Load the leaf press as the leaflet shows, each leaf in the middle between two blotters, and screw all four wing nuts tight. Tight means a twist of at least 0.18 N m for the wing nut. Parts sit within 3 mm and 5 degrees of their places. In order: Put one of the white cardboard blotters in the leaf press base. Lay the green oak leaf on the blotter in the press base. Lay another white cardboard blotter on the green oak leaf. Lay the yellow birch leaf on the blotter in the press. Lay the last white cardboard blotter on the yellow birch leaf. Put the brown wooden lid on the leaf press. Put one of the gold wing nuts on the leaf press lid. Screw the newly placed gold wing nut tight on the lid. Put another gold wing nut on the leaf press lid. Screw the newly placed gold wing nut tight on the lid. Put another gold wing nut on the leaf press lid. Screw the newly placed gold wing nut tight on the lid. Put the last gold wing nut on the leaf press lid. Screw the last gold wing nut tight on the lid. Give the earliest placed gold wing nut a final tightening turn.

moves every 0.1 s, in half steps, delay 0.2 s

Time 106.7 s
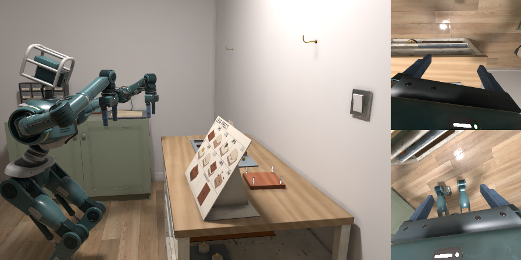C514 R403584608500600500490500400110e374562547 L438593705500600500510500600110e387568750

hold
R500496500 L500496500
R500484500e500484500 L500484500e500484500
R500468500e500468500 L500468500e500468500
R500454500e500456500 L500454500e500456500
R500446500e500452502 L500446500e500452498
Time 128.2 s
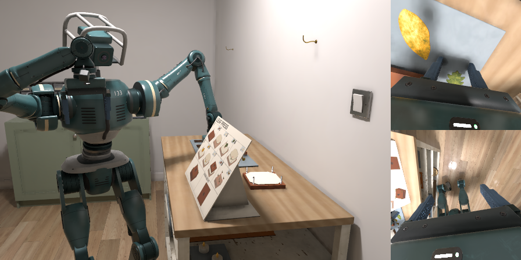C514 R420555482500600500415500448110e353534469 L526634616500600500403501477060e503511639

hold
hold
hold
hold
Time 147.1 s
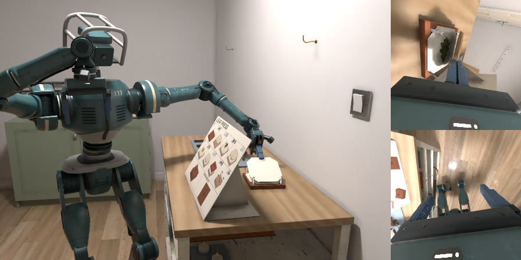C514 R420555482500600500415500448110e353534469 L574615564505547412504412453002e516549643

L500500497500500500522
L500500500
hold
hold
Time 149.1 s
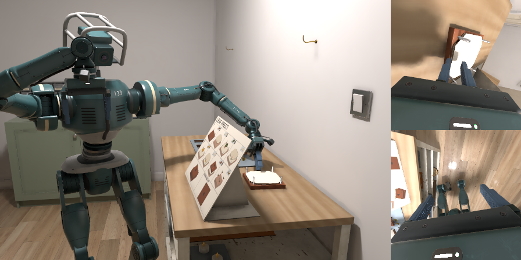C514 R420555482500600500415500448110e353534469 L574626570504571430504429429024e516548642

hold
L500498500
L499488502
L497476503502502501500
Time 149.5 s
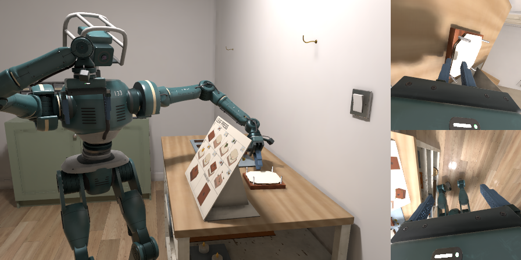C514 R420555482500600500415500448110e353534469 L574626570504571430504429429024e516548642

L490470515510510501500
L477472533518522500537
L463480555530538497500e493452496
L450492573539550494500
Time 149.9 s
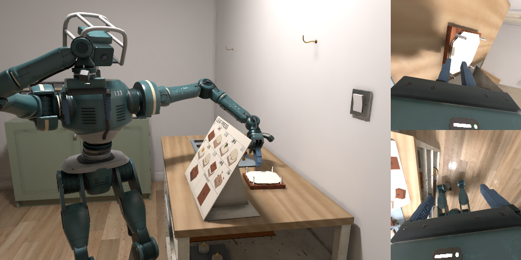C514 R420555482500600500415500448110e353534469 L572621572501574433501433426024e515543643

L445498582545556491500
L446498586546558487500
L449500586544560483500
L451500584542558479500
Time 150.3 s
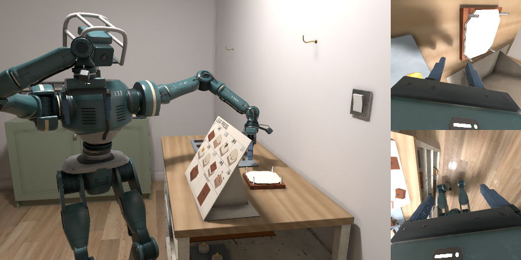C514 R420555482500600500415500448110e354534469 L562619587486590458470456415058e513531641

L456498581538556475500
L462498571531550474500
L474506551521538479500
L484518531513524488500
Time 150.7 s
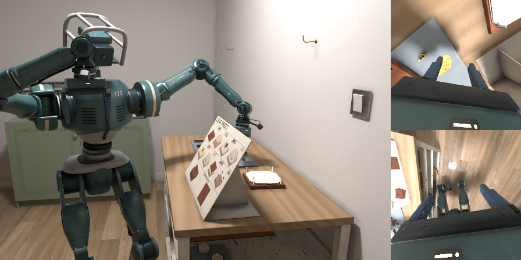C514 R420555482500600500415500448110e354534469 L553619604492599491432488428061e506516639

L493522515507512495500
L498518506503504497500
hold
L500502500
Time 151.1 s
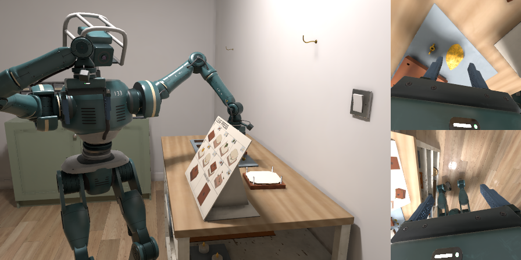C514 R420555482500600500415500448110e354534469 L550622610499600500421500439061e505514638

hold
hold
L501502498500508500500
L501504498500516500500
L503516500500524500500
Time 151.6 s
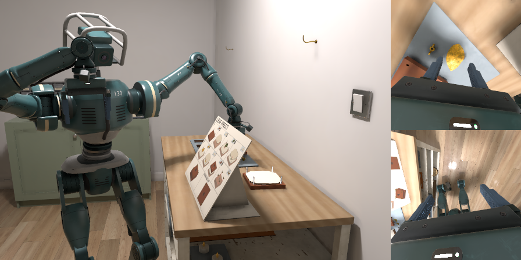C514 R420555482500600500415500448110e354534469 L550623610500600500421500439061e506514638

L503532500500526500500
L502544501500518500500
L500544500500508500500
L500534500
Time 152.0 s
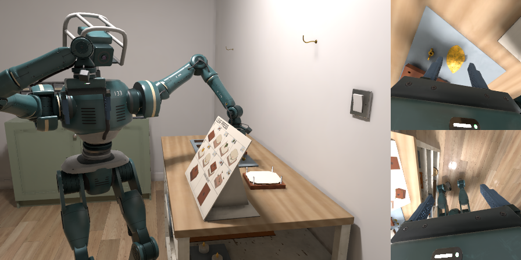C514 R420555482500600500415500448110e353534469 L550628610500600500412500453061e508518639

L498520499
L500510500500500500500
hold
hold
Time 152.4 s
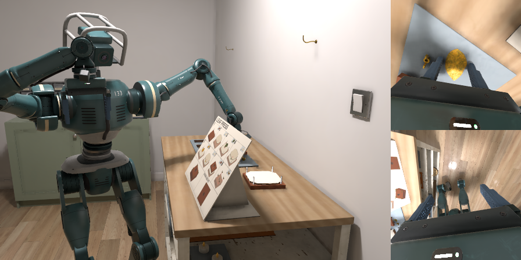C514 R420555482500600500415500448110e354534469 L550634610500600500411500454061e510522638

L500502500500500500488
hold
hold
hold
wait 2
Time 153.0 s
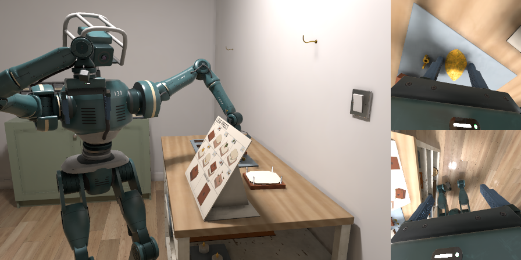C514 R420555482500600500415500448110e354534469 L550634610500600500411500454056e510522638

hold
hold
L500482500
L503462497500506500500
L509442481500522500500
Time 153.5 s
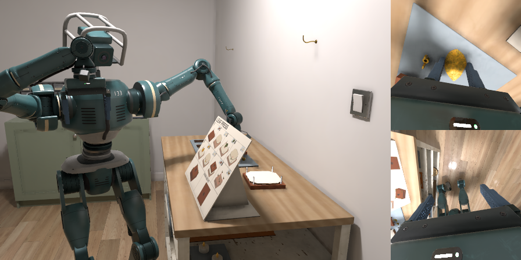C514 R420555482500600500415500448110e354534469 L550634610500600500411500454050e510521638

L513436464500540500500
L520452443500560500500
L526472427500576500500
L528488419499586502500
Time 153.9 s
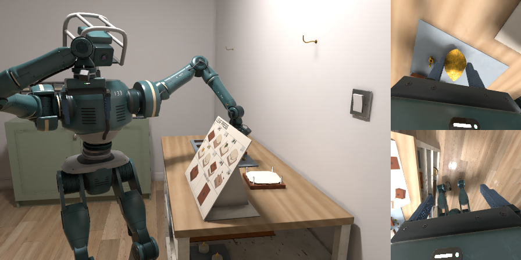C514 R420555482500600500415500448110e354534469 L552622605501600500404501473050e507518639

L533492417499586502500
L531492421500580500500
L529492424500576500500e537570479
L527492433500570500500e531558474
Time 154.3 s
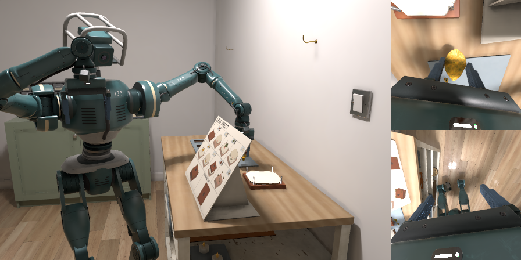C514 R420555482500600500415500448110e353534469 L558619589500600500405500532050e515531638

L524492442498562499500e526534464
L525492444498558499500e520492446
L527492439498564499500e520470425
L529494427498576499500
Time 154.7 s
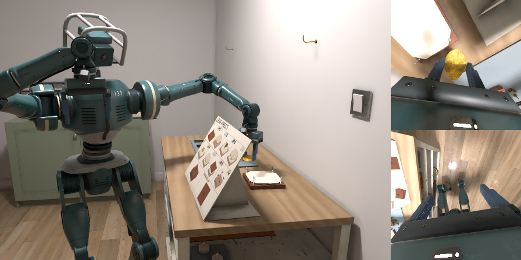C514 R420555482500600500415500448110e354534469 L563618576500600500431500573050e520537630

L530498423498580499500
L529500424498576499500
L523506440499562502500
L516516461499542502500
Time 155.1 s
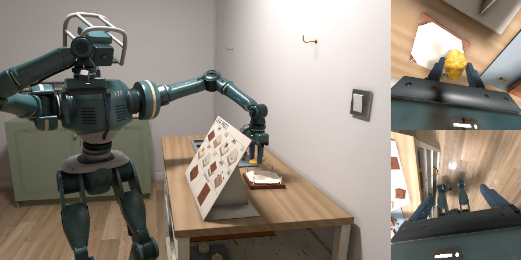C514 R420555482500600500415500448110e353534469 L569617561500600500477500597050e524534611

L510520479498522499500
L505516491
L500510497
L500506500500500500500
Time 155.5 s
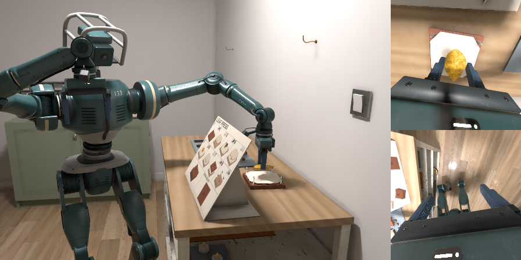C514 R420555482500600500415500448110e353534469 L572620554500600500504501600050e525536604

hold
hold
L498500499
L497508497500502500500
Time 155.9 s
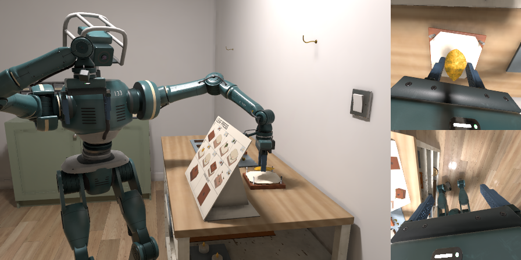C514 R420555482500600500415500448110e353534469 L572621554500600499504501600050e525536604

L497520497
L497532497
L498538499
L500532500
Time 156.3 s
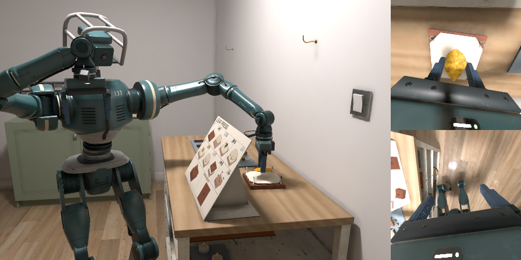C514 R420555482500600500415500448110e353534469 L572623553500600500505500600050e526538603

L503522500
L503510500
hold
L500500500
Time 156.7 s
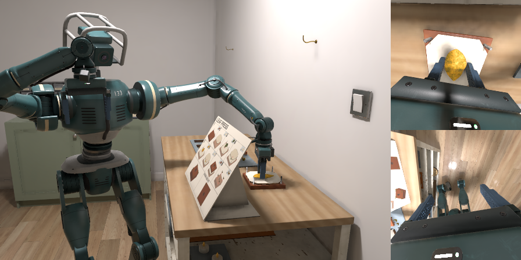C514 R420555482500600500415500448110e353534469 L572629553500600500505500600050e526540601

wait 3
L499498502
L499498502501502498500
L497500500
L498500499500500500500
hold
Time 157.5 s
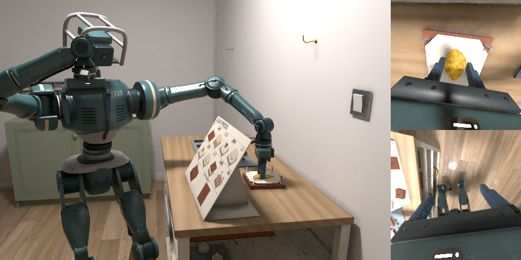C514 R420555482500600500415500448110e353534469 L572629553500600500505500600050e526540601

hold
hold
L500500500500500500509
hold
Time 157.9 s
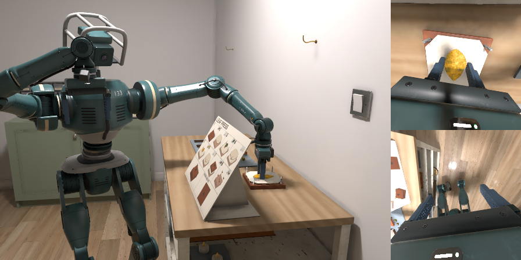C514 R420555482500600500415500448110e353534469 L572629553500600500505500600050e526540601

hold
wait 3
L500492503
L499480507500498500500
L493468529500490500500
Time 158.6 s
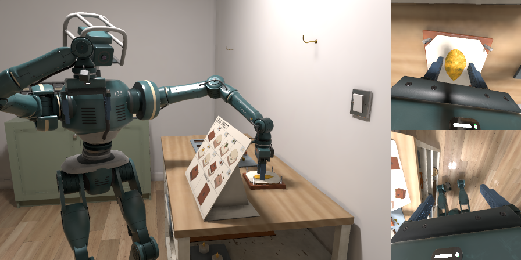C514 R420555482500600500415500448110e353534469 L572629553500600500505500600059e526539602

L487460555500482500500
L479460585500470500500
L473466598500466500500e479520628
L478484565502476501500e483522586
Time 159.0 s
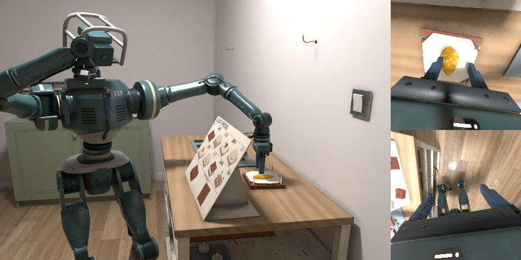C514 R420555482500600500415500448110e353534469 L570622561501600499496501600059e524536615

L490496523e492496522
Le496458478
Le495452469
L502498501500500500500e494452468
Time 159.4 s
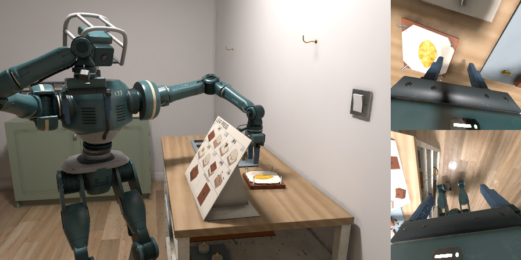C514 R420555482500600500415500448110e353534469 L566619572500600500482500598059e522535625

Le495460466
L500500500e492458464
L496494523500492500471e486460485
L485482572500476500500e473458534
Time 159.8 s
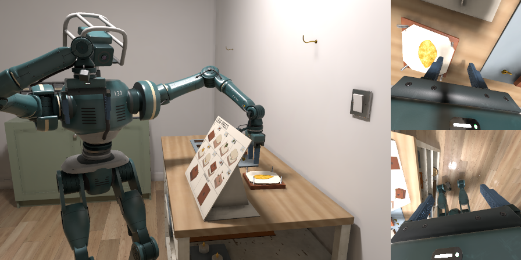C514 R420555482500600500415500448110e354534469 L567619572500600500482500598059e520526618

L476474609500464500500e458456570
L471472621500460500500e450454573
L471470621500458500500e445456566
L470470623502458501500
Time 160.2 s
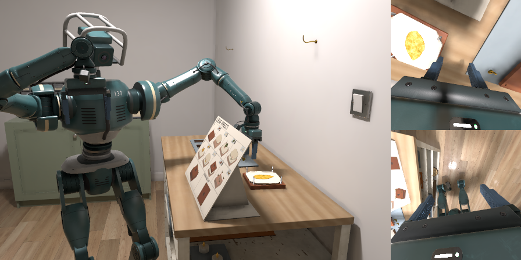C514 R420555482500600500415500448110e354534469 L563615588501600499465501593054e513517628

L469470624502458501500
L472470624502458501500
L472470624502458501500
L470470623502458501500
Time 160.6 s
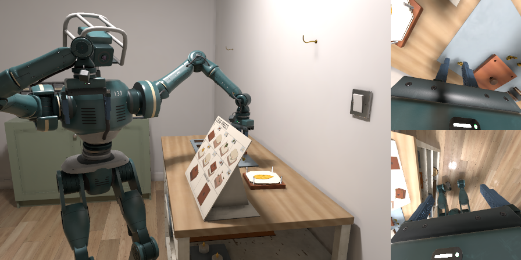C514 R420555482500600500415500448110e354534469 L557609613501600499438501579030e500509639

L470470623502458501500
L472470624502458501500e453480523
L473470622502460501500
L471468621502460501500
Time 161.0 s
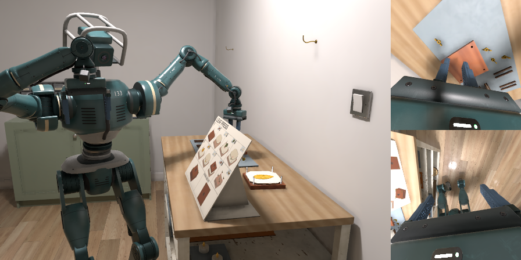C514 R420555482500600500415500448110e354534469 L552603638501600500418501557030e489504646

L469468621500458500500
L467468620500458500500e470496516
L467470620502458501500e480498511
L471468621503460500500e487508515
